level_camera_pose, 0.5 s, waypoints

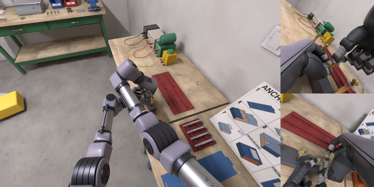R 49 556 452, 0 100 0, 99 0 15, 1, tips 14 34 108, 22 55 110, 5 45 63, -12 42 56, -28 40 51. L 41 586 457, 99 16 2, 2 0 -100, 5, tips 15 -37 124, 21 -56 125, 5 -56 125, -12 -43 56, -28 -41 51. Base. Head -16 52. Camera 1457, 0 78 62, 100 0 0
R512639363500600500599500515001t500500500i500500500m500500500r500500500l500500500 L510646364599516502502500400005t500500500i500500500m500500500r500500500l500500500 B500500500 E500500

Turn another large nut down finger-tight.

R512639363500600500599500515004t500498500i500502500m500500501r500499500l500499500 L510646364599516502502500400000t502482494i499508497m500511495
